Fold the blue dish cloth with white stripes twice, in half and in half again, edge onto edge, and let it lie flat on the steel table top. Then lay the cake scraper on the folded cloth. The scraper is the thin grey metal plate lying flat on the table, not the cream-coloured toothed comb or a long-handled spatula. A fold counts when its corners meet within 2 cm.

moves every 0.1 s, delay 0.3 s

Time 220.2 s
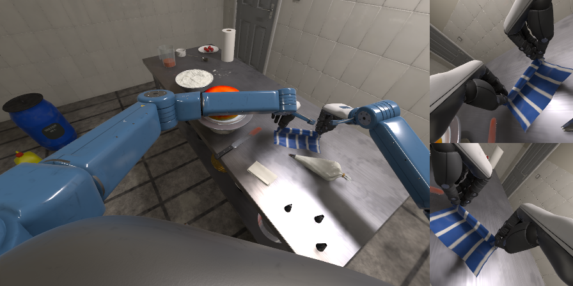C548 R628644398504599517498483599000t520557677i529573679m505570677r482570673l461573655e653618253 L587645407504598517443516419000t521442677i530425680m506430678r482430672l461427655e453584360

R496515483502500499500 L495516484502500500500
R496513487502500500500 L495513487502500500500
R497507492 L496507492
hold
L499499500
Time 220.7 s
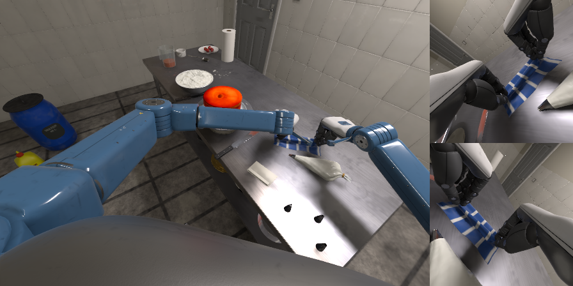C548 R626652387506597523498477597000t520557677i529573679m505570677r482570673l461573655e654622239 L584653397506597524444523421000t521442677i530425680m506430678r482430672l461427655e450591359

L499499500
hold
hold
hold
hold
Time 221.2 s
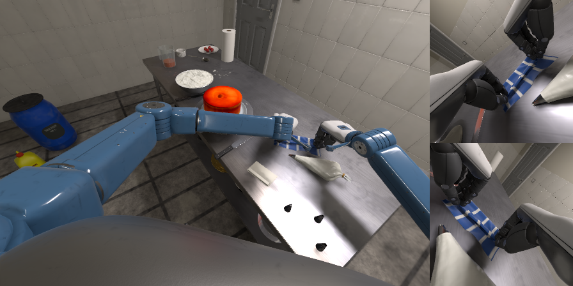C548 R625655386505597524498476597000t520557677i529573679m505570677r482570673l461573655e654623237 L584656395505597524444523421000t521442677i530425680m506430678r482430672l461427655e449593358

R499499499
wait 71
R500492505498501500500 L500494502498501500500
R500486511496501500500 L501490505496501501500
R500482514495502501500 L501487508495501501500
R500482513494502501500 L501487507495502501500e505487504
R500481510494502501500 L500487506495502501500
R499482506495502501500 L500486506495502501500
